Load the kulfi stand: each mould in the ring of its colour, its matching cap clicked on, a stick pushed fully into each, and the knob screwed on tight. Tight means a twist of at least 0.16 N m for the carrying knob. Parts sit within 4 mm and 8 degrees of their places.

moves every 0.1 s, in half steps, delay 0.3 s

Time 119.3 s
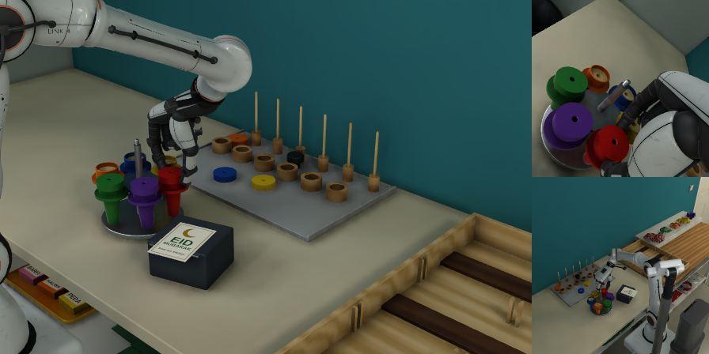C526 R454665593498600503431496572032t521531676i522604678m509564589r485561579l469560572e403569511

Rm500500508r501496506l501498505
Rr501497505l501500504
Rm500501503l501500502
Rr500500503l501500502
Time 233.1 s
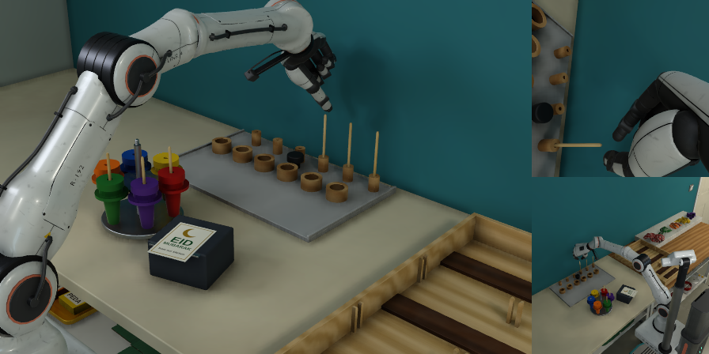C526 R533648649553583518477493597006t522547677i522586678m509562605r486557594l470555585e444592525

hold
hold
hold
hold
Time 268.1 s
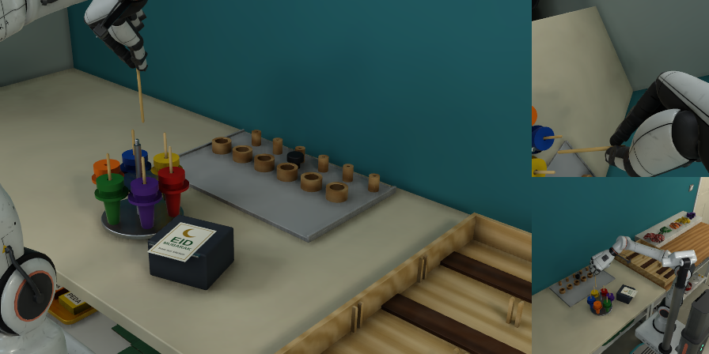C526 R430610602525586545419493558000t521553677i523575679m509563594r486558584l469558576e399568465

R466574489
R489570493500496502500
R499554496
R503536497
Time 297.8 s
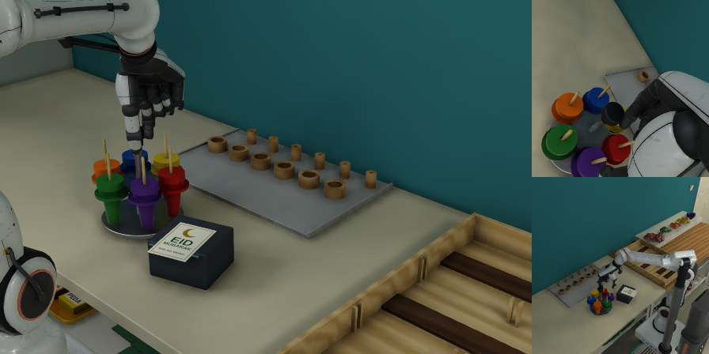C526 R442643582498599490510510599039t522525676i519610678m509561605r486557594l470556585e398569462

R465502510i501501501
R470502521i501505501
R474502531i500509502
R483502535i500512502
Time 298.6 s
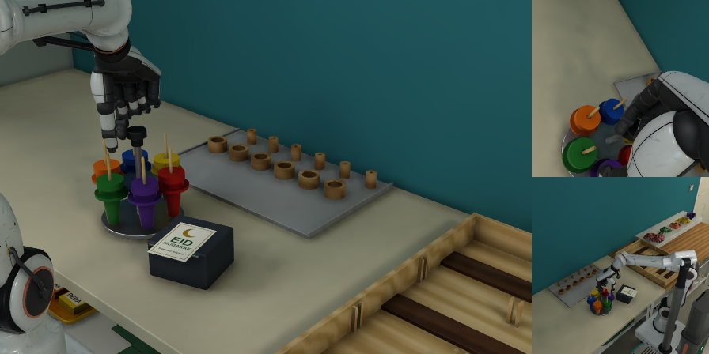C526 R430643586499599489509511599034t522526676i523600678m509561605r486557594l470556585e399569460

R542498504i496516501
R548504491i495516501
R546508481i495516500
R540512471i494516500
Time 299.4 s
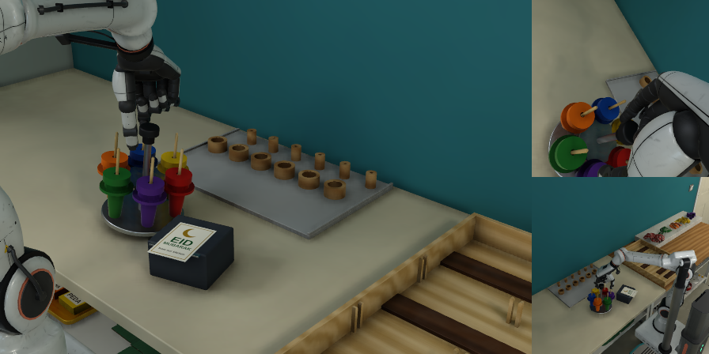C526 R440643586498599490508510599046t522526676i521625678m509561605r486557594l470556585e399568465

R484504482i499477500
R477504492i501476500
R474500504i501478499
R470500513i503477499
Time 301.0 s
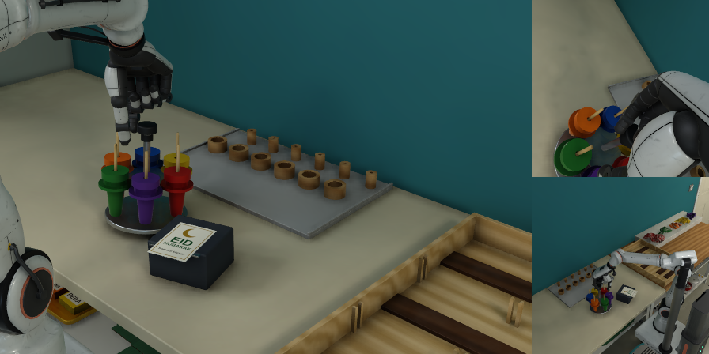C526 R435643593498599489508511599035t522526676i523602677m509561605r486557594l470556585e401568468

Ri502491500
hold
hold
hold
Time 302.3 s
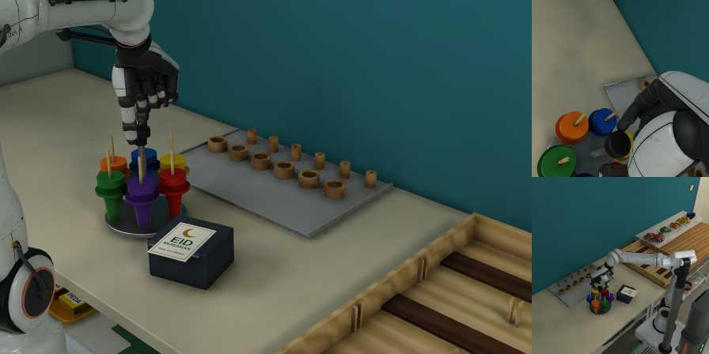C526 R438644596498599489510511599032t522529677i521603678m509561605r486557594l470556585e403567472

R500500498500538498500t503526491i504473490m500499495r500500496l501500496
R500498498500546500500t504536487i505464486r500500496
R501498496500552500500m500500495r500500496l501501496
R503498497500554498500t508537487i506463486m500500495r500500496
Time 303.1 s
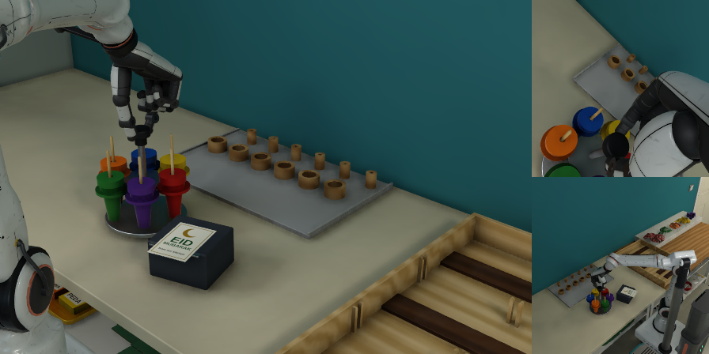C526 R439644596493599492556511582015t517541675i523593677m509561598r486557588l470556579e404568471

R503500497498536500500t516537487m500501496r499501496l500501497
Rt521537487
Rt523537486m500502498r500502498l500501498
Rt524538486m500502498l500501499
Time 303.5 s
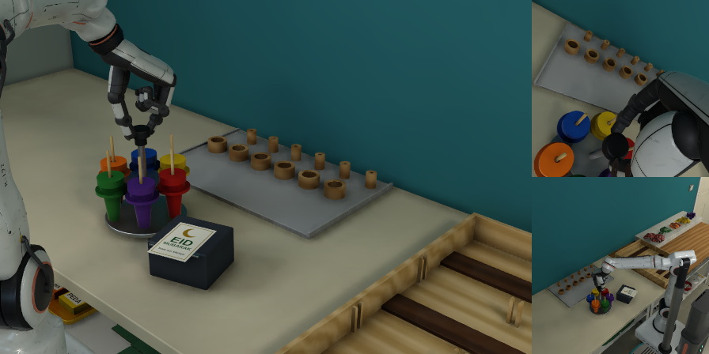C526 R439644596490599496586511550013t511542675i529591677m509561593r486558583l470558575e405567476

Rt518529491i498471489m500501499
Rt507510498i499491497m500499500r500499500
R503498495498504500500t500499500i501500500m500498501l500499501
R501500496t499499500i501501500m500499501
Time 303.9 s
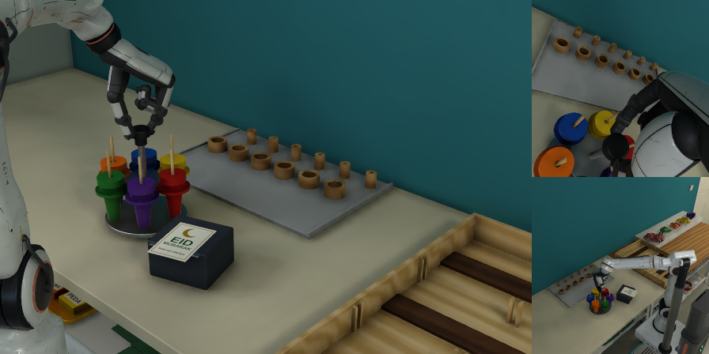C526 R439644596490599496588510546014t510542674i529591677m509564589r486560580l469559572e405567477

Rt499499500i501502500
Rt500499500i500502500
Rt502493500i500507500m500500503r500499502l501499502
Rt507490501i498512501m500499508r500497504l501498505
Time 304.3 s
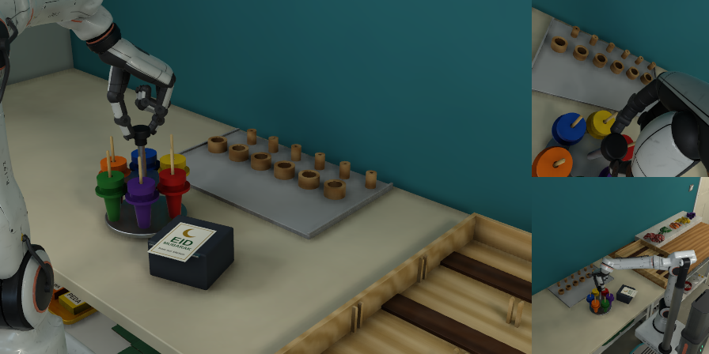C526 R439644596491599496589510544017t510539675i529593677m509562590r486559580l468558573e405567477

R500498498t509492502i495511501m500500509r500499508l501499504
Rt508496501i495505500m500500509l502497505
Ri495499500m500500507r500500504l501499506
Rt502500500i496498500r500500503
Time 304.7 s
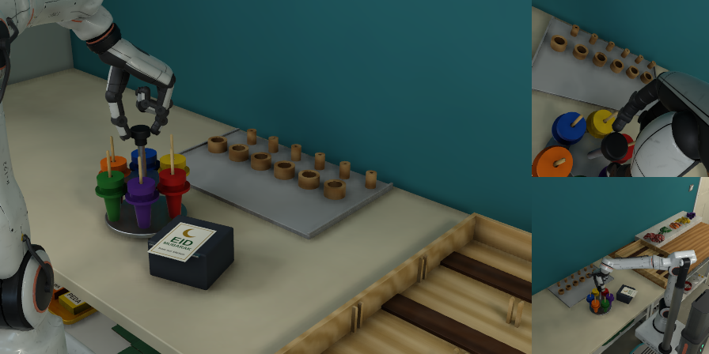C526 R439644595490599496589511544029t514532675i529602678m509561596r486556583l469557576e405567477

Rt501500500m499500503r500500503l500501504
Rr500500503
Rr500500503
Rt501500501
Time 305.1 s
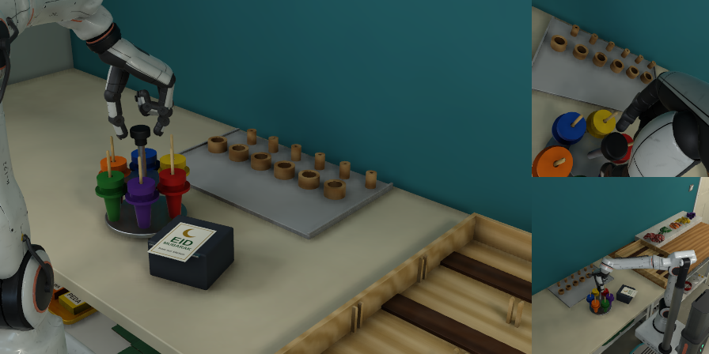C526 R439644595490599496589511544032t520529676i522603678m509561604r486557590l470555583e405567477

Rr500501502
R500500498t501500500
hold
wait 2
R502494499500496500500t500497500i500503500
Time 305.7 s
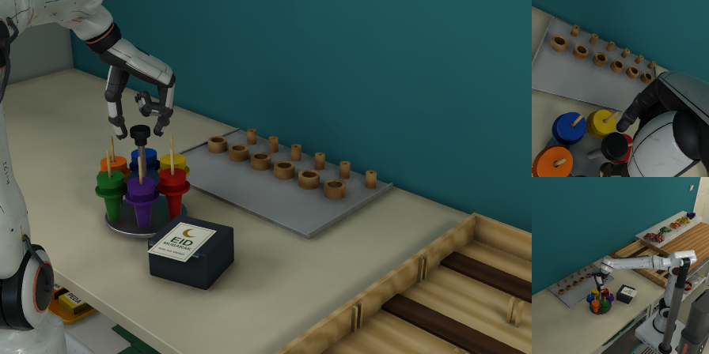C526 R439644595490599496589511544032t521530677i522604678m508561605r486557594l470556584e405567477

R503486497500492500500t500492500i500508500
R501472496500486500500t500492500
R500460498500478500500
R499452498500472500500
R498448493500466500500
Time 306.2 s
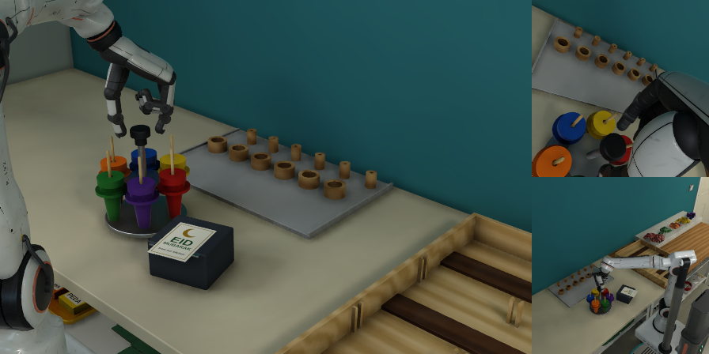C526 R439642595491599495587511548039t521525676i522609678m508561605r486557594l470556584e405567477

R493452486502464500500i500501500
R492462482501466502500
R491468479500466502500
R493470480500466500500
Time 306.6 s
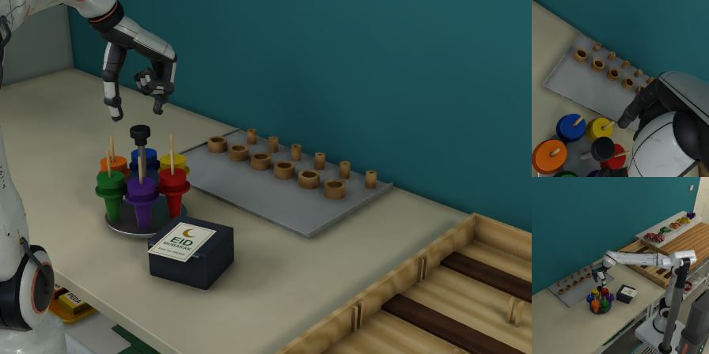C526 R439631595493599493572510569044t521521676i522612678m508561605r486557594l470556584e404567471

R494470476502466500500
R496470474501468502500
R496472476500470502500
R495478480500476500500
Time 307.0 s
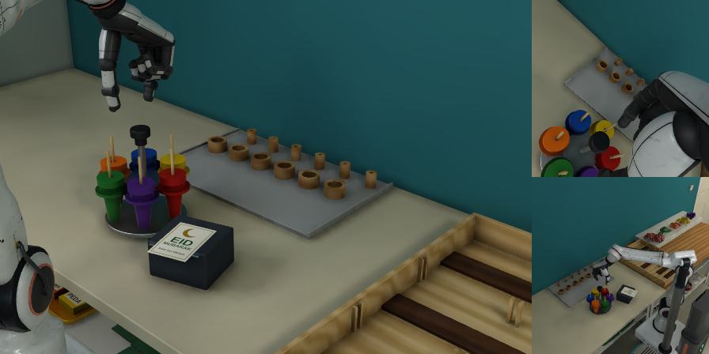C526 R437624591495599491551511586045t521521676i522612678m508561605r486557594l470556584e402568465

R497484487500484500500
R500490492500490502500
hold
hold
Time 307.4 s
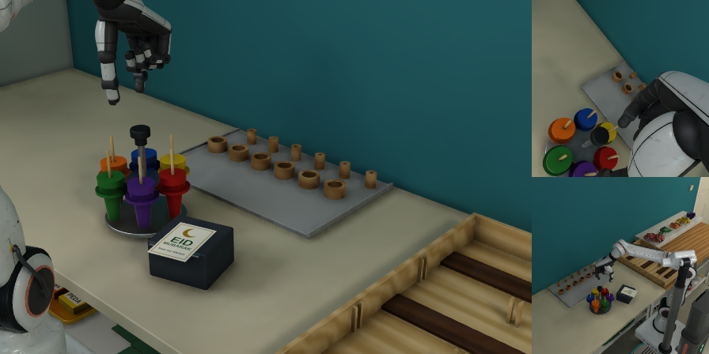C526 R436620587497599490535510593045t521521676i522612678m508561605r486557594l470556584e401569462

hold
hold
hold
hold
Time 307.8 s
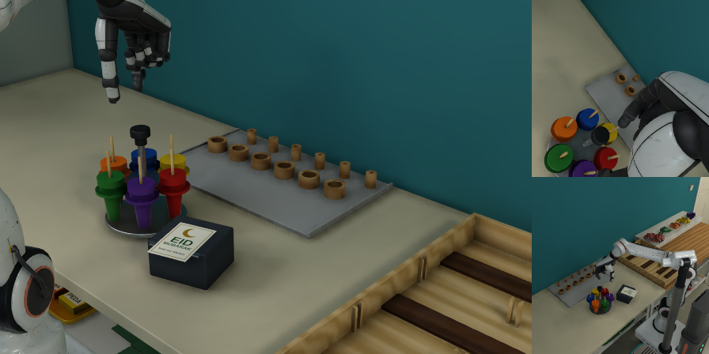C526 R436619586496599490532511594045t521521676i522612678m508561605r486557594l470556584e400569462

hold
hold
hold
hold
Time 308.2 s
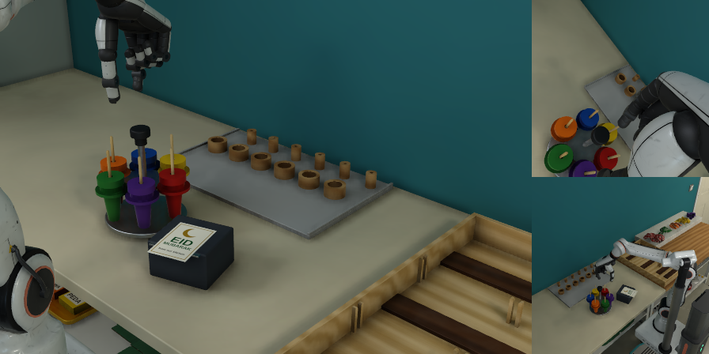C526 R436619586496599490532511594045t521521676i522612678m508561605r486557594l470556584e400569462

hold
hold
hold
hold
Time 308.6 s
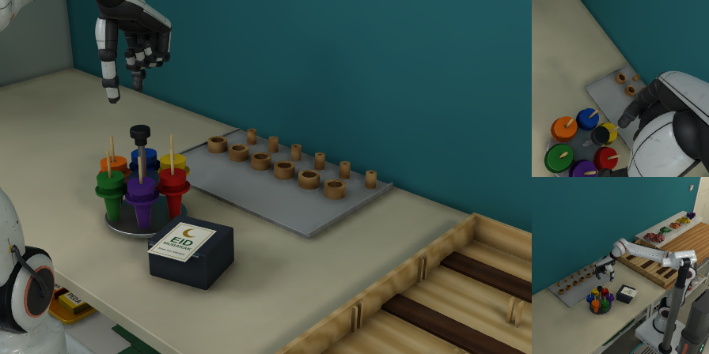C526 R436619586496599490532511594045t521521676i522612678m508561605r486557594l470556584e400569462

done
